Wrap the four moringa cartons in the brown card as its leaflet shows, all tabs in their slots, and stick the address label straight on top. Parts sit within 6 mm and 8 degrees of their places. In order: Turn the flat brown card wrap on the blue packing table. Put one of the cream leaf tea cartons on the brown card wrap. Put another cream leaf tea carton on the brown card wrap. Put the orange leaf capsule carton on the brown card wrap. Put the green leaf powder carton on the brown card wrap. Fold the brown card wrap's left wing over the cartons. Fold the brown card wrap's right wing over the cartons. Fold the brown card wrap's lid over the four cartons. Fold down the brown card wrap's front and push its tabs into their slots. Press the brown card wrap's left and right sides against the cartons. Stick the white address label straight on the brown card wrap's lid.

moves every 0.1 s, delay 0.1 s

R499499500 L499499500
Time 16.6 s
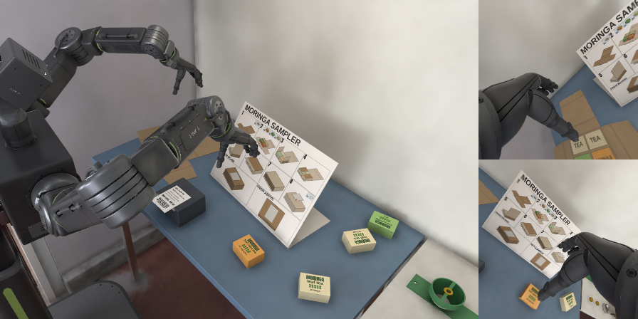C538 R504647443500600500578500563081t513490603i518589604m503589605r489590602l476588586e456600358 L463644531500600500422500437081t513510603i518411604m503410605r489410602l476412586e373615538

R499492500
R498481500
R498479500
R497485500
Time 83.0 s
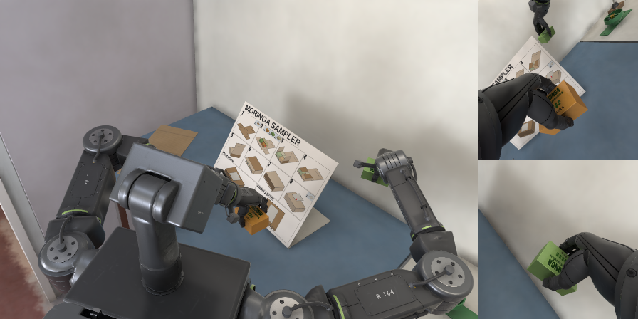C538 R606663462507593536536464586054t513507605i517573605m503573605r490573603l476574592e600645352 L517682422512599508418514445052t513492605i517427606m504427604r490426602l477425591e422639436

R469435510508490498500t499517498l500499500
R470434509508491497500
R475445507507493498500
R484466504
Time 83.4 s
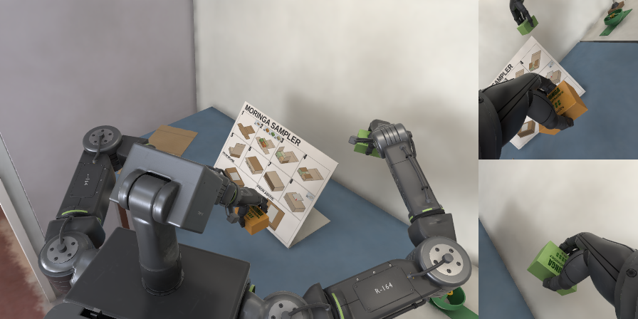C538 R597642466505590544525456586054t513507605i517573605m503573605r490573603l476574592e598638356 L517682422512599508418514445052t513492605i517427606m504427604r490426602l477424591e422639436

hold
hold
Ll501502500
hold
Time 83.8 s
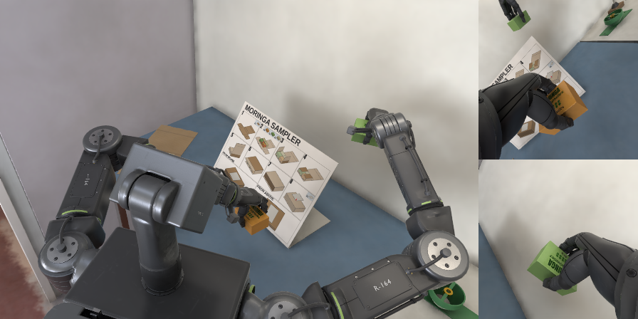C538 R596638467505589546524455586054t513507605i517573605m503573605r490573603l476574592e597637357 L517682422512599508418514445052t513492605i517427606m504427604r490426602l477425591e422639436

B500501501
B502507505
B507518513
R495498501500499499500 L497500501500500500500 B511531522
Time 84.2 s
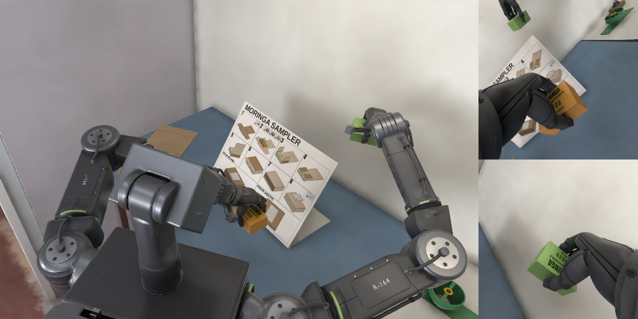C538 R591638470504589546523454586054t513507605i517573605m503573605r490573603l476574592e593637362 L513682424511599508419514443052t513492605i517427606m504427604r490426602l478425591e417639437

B514542530
B517550536
B518556539
R501499497 B518558541
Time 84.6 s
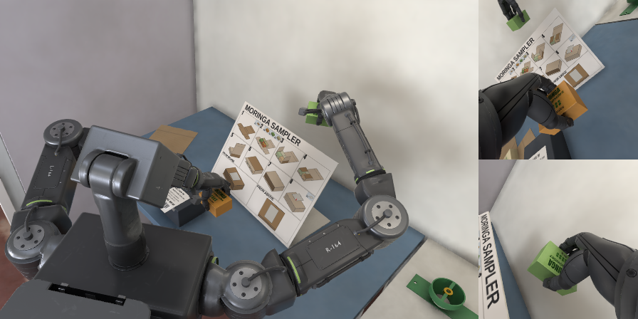C538 R555638496499589546512454588054t513507605i517573605m503573605r490573603l476574592e571637387 L483682442510599509425514435052t513492605i517427606m504427604r490426602l478425591e387639443

L500498497 B518556540
B517551537
Rt501517498m500496499l501499500 B515544532
B511534524
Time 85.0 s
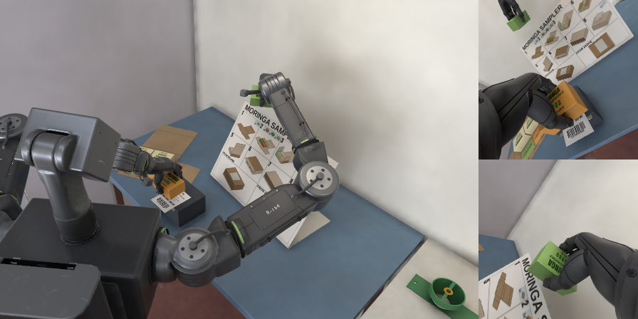C538 R515638517494589546502454589054t513507605i517573605m503573605r490573603l477574592e544638410 L450682455510599510433514427052t513492605i517427606m504427604r490426602l478425591e356639446

B507521515
B503509507
hold
hold
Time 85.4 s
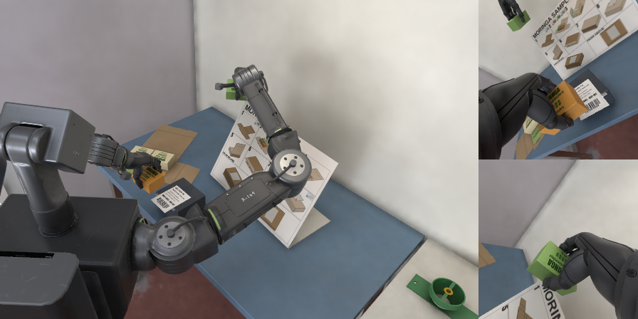C538 R506638521493589546500454589054t513507605i517573605m503573605r490573603l477574591e537638415 L442682458509599510435514425052t513492605i517427606m504427604r490426602l478425591e348639446

hold
hold
hold
hold
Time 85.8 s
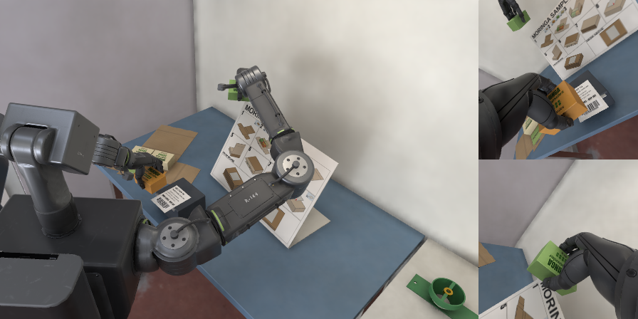C538 R506638521493589545500454589054t513507605i517573605m503573605r490573603l477574591e537638416 L442682458509599510435514425052t513492605i517427606m504427604r490426602l478425591e347639446

hold
L495507517500495500500
L489516536500491501500
L484522550500488501500
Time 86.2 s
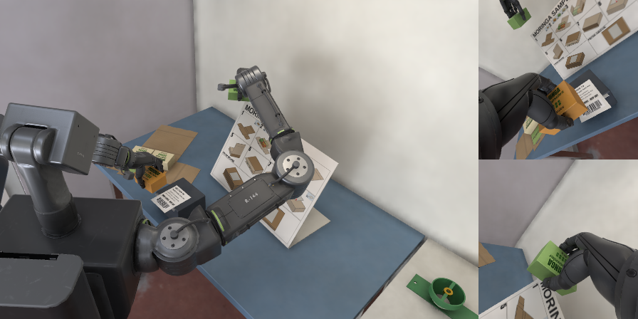C538 R506638521493589546500454589054t513507605i517573605m503573605r490573603l477574591e537638416 L441684463508599511439513422052t513492605i517427606m504427604r490426602l478425591e347641446

L483524554501487501500e498515501
Rt499517499l500498500 L483525554501486501500e501515502
L483524554501486501500e505515503
L484524555501486501500e509513504
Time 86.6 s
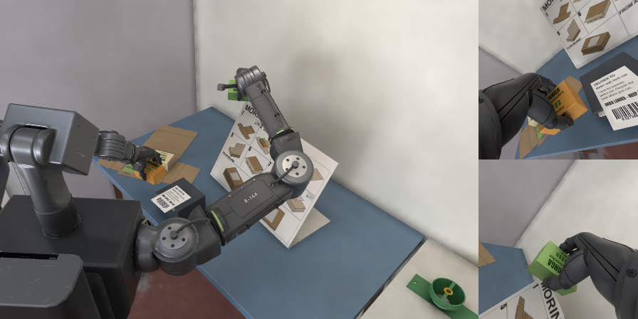C538 R506638521493589546500454589054t513507605i517573605m503573605r490573603l477574591e537638416 L437692482505599511451512414052t513492605i517427606m504427604r490426602l478425591e347646447

L483525555502486502500
L483525555502486502500
L484523552502486501500
Rt499517498l499498501 L488516536
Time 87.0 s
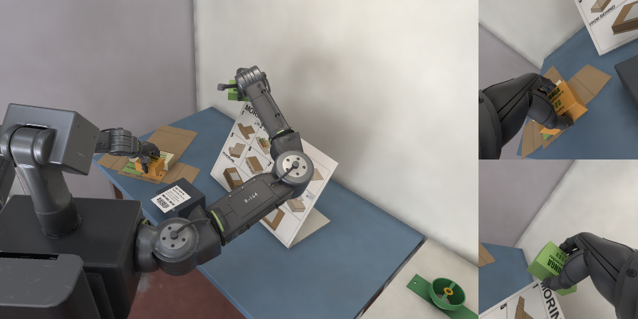C538 R506638521493589546500454589054t513507605i517573605m503573605r490573602l477574591e537638416 L432701501501599513465512407052t513492605i517427606m504427604r490426602l478425591e352651448

L493508519501495500500
hold
hold
Rr501498500l501499500
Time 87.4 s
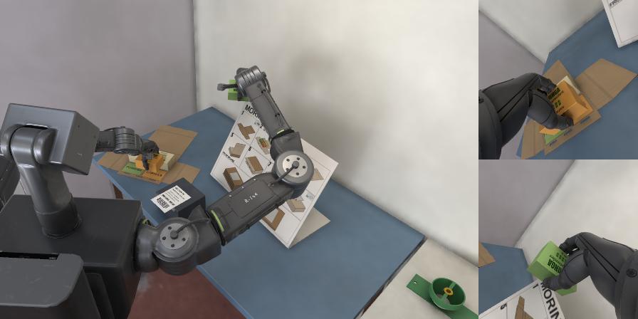C538 R506638521493589546500454589054t513507605i517573605m503573605r490573603l476573592e537638415 L431703506501599513469513406052t513492605i517427606m504427604r490426602l478425591e353652449

hold
L499506499
L500519500
L500527500e506514501
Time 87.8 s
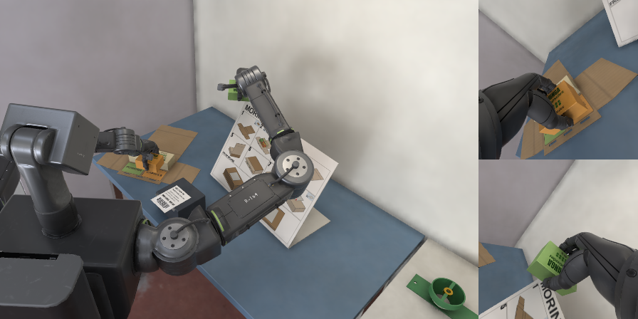C538 R506638521493589546500454589054t513507605i517573605m503573605r490573602l477574591e537638416 L431706506501599513469513406052t513492605i517427606m504427604r490426602l478425591e353654449

L500527500e504513500
L499524499e504512500
L499522498e504512500
L499517499t499485499i500508500m500504500r500502500l500501500
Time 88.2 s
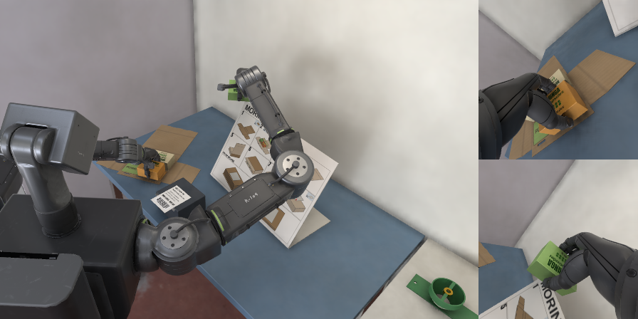C538 R506638521493589546500454589054t513507605i517573605m503573605r490573602l477574591e537638415 L431715506501599513469513406052t513492605i517427606m504427604r490427602l478425591e355658449

L499510499500500500500t501500500i500501500m500501500r500500501l500499500
Lt500501500i500499500m500499500r500499500
Lt500501500i500498500m500498500r500498500l500498500
Lt500501500i500498500m500498500r500497499l500498500
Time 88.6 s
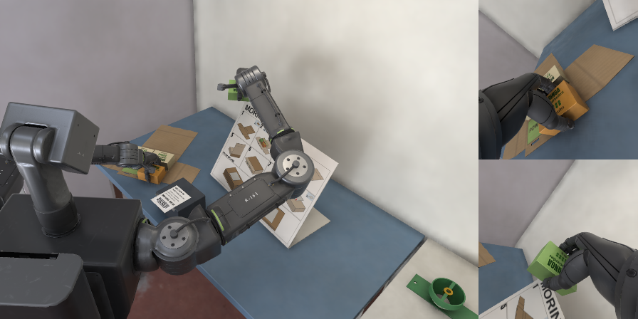C538 R506638521493589546500454589054t513507605i517573605m503573605r490573602l477574591e537637415 L431717506501599513469513406057t514495605i517425606m504425605r490425602l477424591e355659448

Lt500501500i500497500m500497500r500497500l500498499
L498497499504500498500t500507499i500493500m500494500r500495500l500496498
L496494499510500496500t499506500m500496501r500497500
L495491499516500493500t499506500i500495500m500497501r500497500l499495498
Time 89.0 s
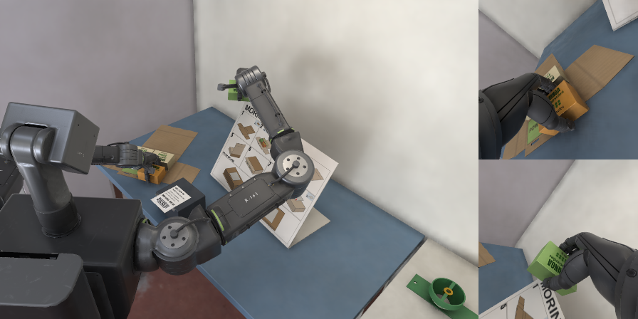C538 R506638521493589545500454589054t513507605i517573605m503573605r490573602l477574591e537637415 L431717506502598517470517406068t513500605i517419606m504420605r490420602l478422590e354660448

L495489499519500492500i500499500
L496490501516500493500i500502500l499497499
L499493506510500495500
L502496511
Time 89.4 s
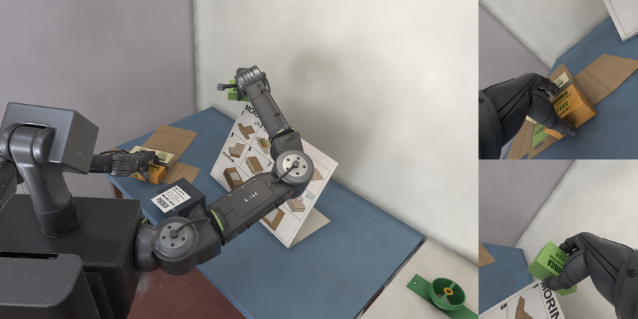C538 R506638521493589546500454589054t513507605i517573605m503573605r490573602l477574591e537637415 L430713508511593534472536411071t513503605i517419606m504419606r490419602l477418589e349664446

L503497514502500499500t500499500
L502495509
L499493501e502494502
L498492495
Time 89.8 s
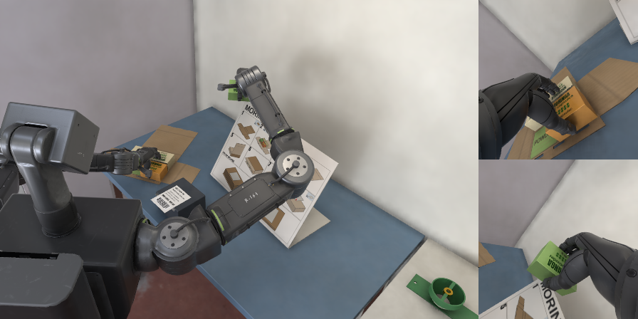C538 R506638521493589545500454589054t513507605i517573605m503573605r490573602l477574591e537638415 L431712511511593536472537412070t513502605i517420606m504419606r490419602l477418589e350664447

hold
hold
hold
L499499499
hold
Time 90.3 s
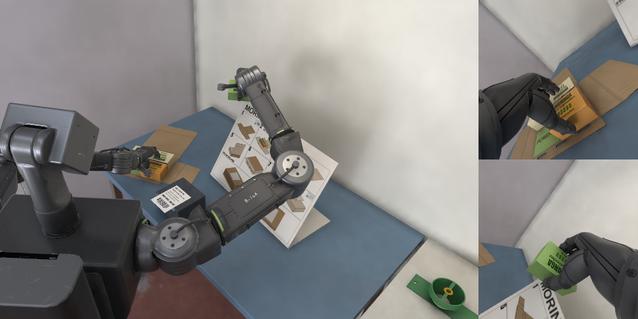C538 R506638521493589546500454589054t513507605i517573605m503573605r490573602l477574591e537638416 L431711510511593536472537412070t513502605i517420606m504419606r490419602l477418589e350663447

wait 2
R480511497498501500500 L497477502499501501500
R461524495496503500500 L494455506498502502500
R446533493495504501500e491503511 L490439512497505503500e494457501
R442536492494505501500e484504519 L486435517495506504500
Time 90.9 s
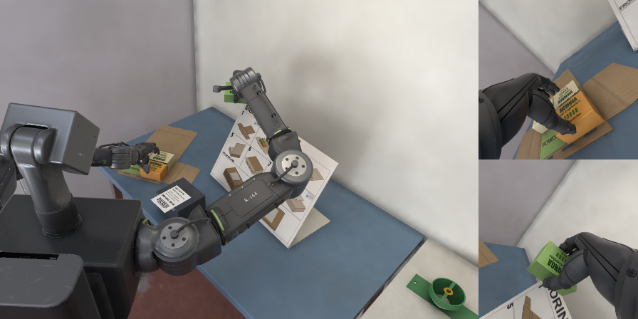C538 R499643521493590543502457590054t513507605i517573605m503573605r490573602l477574591e535638418 L430703512510593534470536411070t513502605i517420606m504419606r490419602l477418589e348655447

R442536492494504501500e481503521 L484433520494507505500
R443537492494504501500t500517498m501496500r499498500l499498500e477507525 L484433521494508505500
R443536492494504501500e474507526 L485433522494508505500
R442537492494504500500e470507527 L485433522494508505500
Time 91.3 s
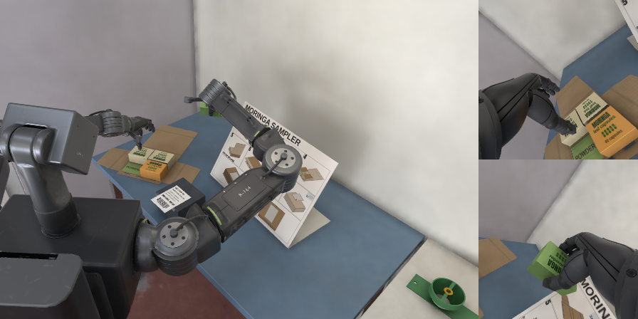C538 R479656519494593537507463593054t513507605i517573605m504573605r490573602l477573591e528640426 L425681519507596527461528412070t513502605i517420606m504419606r490419602l477418589e348639446

R442537492495504500500e466507528 L484434522494508505500
R442536492495505500500l500497501e462507528 L485438520495508504500
R442536492495505500500 L489456513496506503500
R442537492495504500500e455505526
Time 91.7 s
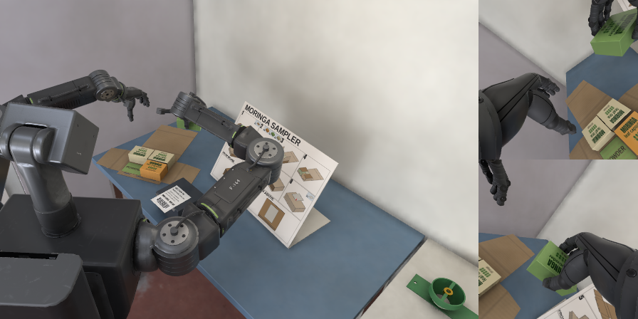C538 R460669518495595532513469594054t513507605i517573605m504573605r489573602l476573591e517642435 L420659527504598520452519415070t513502605i517420606m504419606r490419602l477418589e354631446

R442537492495504500500t499517498l500499500e452496523
R443537492495504500500e449490520 L499498499
R443536492496504499500e444490518
R443535492496504499500e441493515
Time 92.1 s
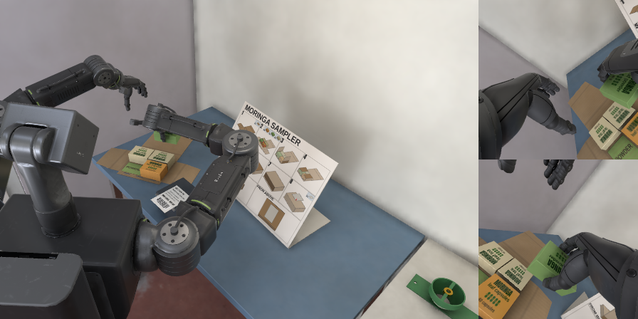C538 R440682516497597526517475595054t513507605i517573605m504573605r489573602l476573591e501640443 L419656528503598519450518415070t513502605i517420606m504419606r490419602l477418589e355630446

R443536492496505499500e437498512
R444535492496505499500e437508509
R444536492496504499500e437519506
R446534492496504500500e439523502
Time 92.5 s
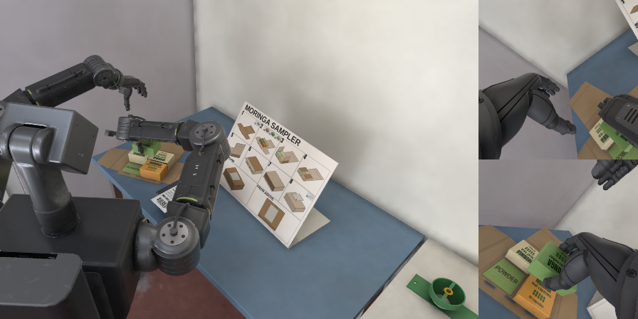C538 R421695514499598521522480595054t513507605i517573605m504573605r489573602l476573591e480642448 L419656528503598519450518415070t513502605i517420606m504419606r490419602l477418589e355630446

R462524494l500497501e456518500
R480512496e477511499
L501499498
R500500498500500500500t498517498m500496499r501498500l501499500
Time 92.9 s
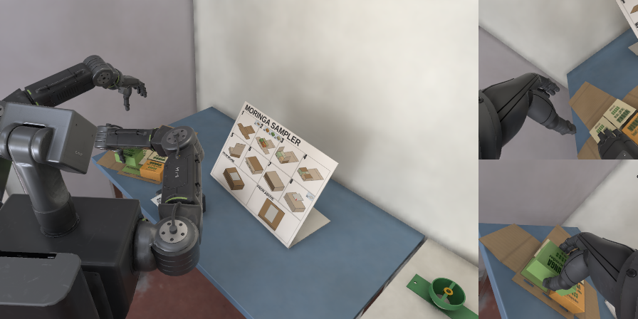C538 R408703513500598518525483595054t513507605i517573606m504573605r489573602l476573592e469646448 L419656528503598519450518415070t513502605i517420606m504419606r490419602l477418589e355630446

hold
hold
hold
hold
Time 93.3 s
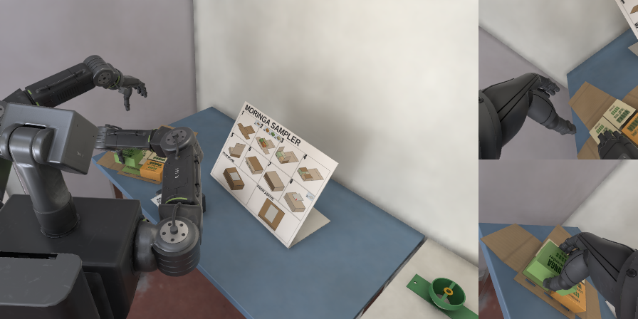C538 R408703513500598518525483595054t513507605i517573606m504573605r490573602l477574591e469646448 L419656528503598519450518415070t513502605i517420606m504419606r490419602l477418589e355630446

R502499499 L501499498
hold
L501499498
hold
Rt500517499
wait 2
R501512499
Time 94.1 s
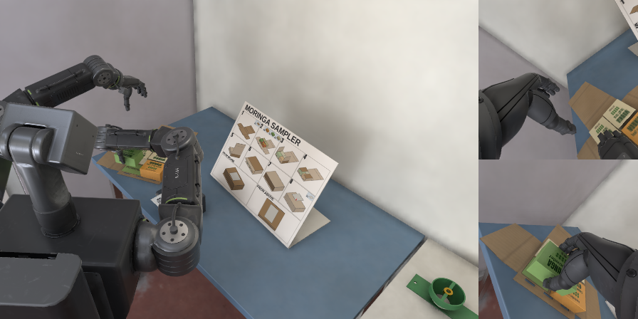C538 R409703513500598518525483595054t513507605i517573606m504573605r490573602l477573591e469646448 L419656527503598519450518415070t513502605i517420606m504419606r490419602l477418589e355630446

R500525499
R500530499
R500526499
R501522499
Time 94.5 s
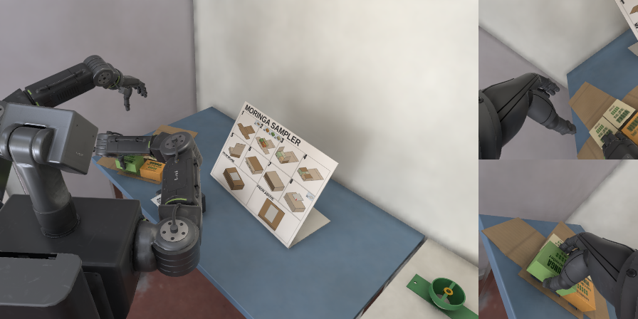C538 R408712513500598517525483595054t513507605i517573606m504573605r490573602l477573591e468651448 L419656527503598519450518415070t513502605i517420606m504419606r490419602l477418589e355630446

R501519499t500513499i500494500m500497500l500499500e498520499
R500513499t500504500i500498500m500499500r500499500e498517499
Rt500499500i500501500m500501500r500501500l500501500e499512499
R501502499t500499500i500501500m500501500r500502500l501500500
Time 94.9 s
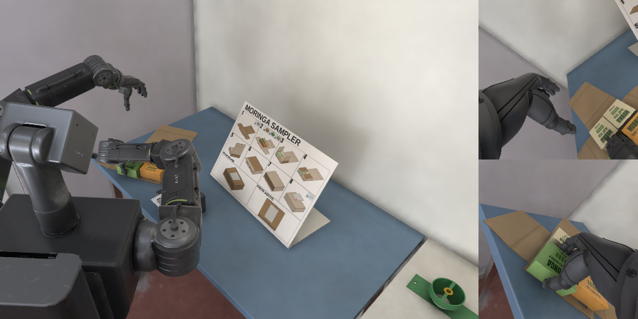C538 R408717514500598518525483595056t513505605i517574605m504573605r490573602l477574591e467656448 L419656527503598519450518415070t513502605i517420606m504419606r490419602l477418589e355630446

Rt500499500i500502500m500502500r500503500l500503500
Rt500498500i500502500m500503500r500503500l500501500
Rt500497500i500503500r500503500
Ri500501500l500501500
R501499499501501500500t500497500i500502500m500503500r500502500
R501496498506502497500r500502500l500504499e497504499
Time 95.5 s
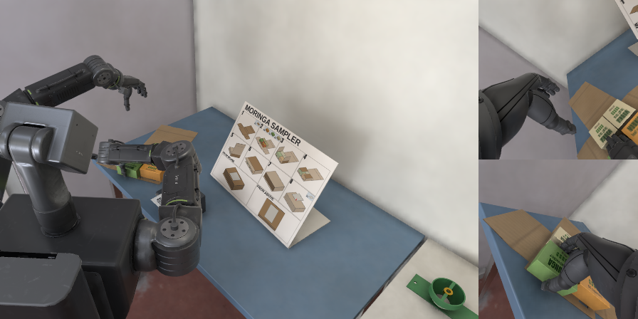C538 R409717513500598518525483595063t513502605i517577606m504577605r490577603l477577591e468657448 L419656527503598519450518415070t513502605i517420606m504419606r490419602l477418589e355630446

R502492497512504494500t500497500i500503500m500503500r500503500l500505498e494509499
R502490497515504493500m500502500e493510499
R503491499515504493500i500502500
R503493504511503495500
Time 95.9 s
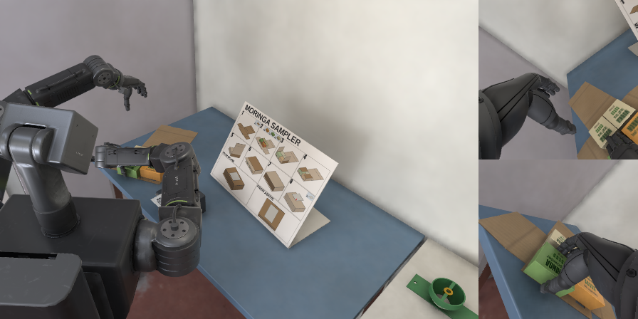C538 R409715513507595530528470591069t513499605i517580606m504580605r490580603l477582589e466659448 L419656527503598519450518415070t513502605i517420606m504419606r490419602l477418589e355630446

R504495508
R505497512l500499500e497508499
R505497512e499510499
R503495505e499508500
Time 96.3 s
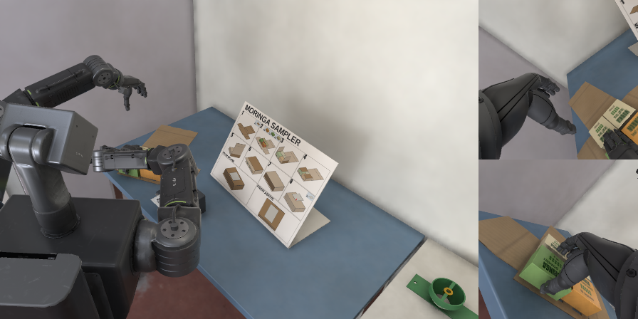C538 R411713517511593536528462588070t513498605i517580606m504580605r490580603l477581589e465661447 L419656527503598519450518415070t513502605i517420606m504419606r490419602l477418589e355630446

R501493497500500500500l500499501e502503500
R500494494
R500496495l500499501
Rl499501500
